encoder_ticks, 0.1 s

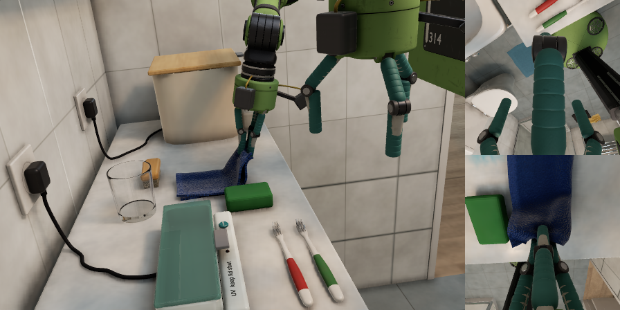R joints 99 47 -111 124 74 -72 50, 435 -162 913, 21 0 -98, 48 -87 11, 8. L joints 96 60 -73 132 -72 104 -106, 340 211 1063, 0 0 -100, 0 -100 0, 102. Torso joints 730. Camera 515 627 1233, -6 -92 -38, -99 10 -9
3170,2580,787,3456,2892,1225,2621,8,3143,2734,1215,3550,1224,3233,848,102,730

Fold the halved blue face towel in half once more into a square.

3170,2580,788,3455,2893,1226,2620,4,3143,2733,1215,3550,1224,3233,847,102,730
